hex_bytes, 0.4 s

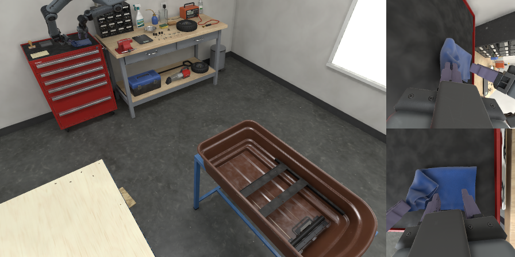R -1120 1020 2489, -33 91 26, 76 9 65, 51. L -1218 1030 2400, 14 54 83, 65 -68 34, 4. Base. Camera 2049, 0 68 74, 100 0 0

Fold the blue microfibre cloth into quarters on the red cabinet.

93869F8FE8CB7B748E8FE800800800800800800FFF800800800
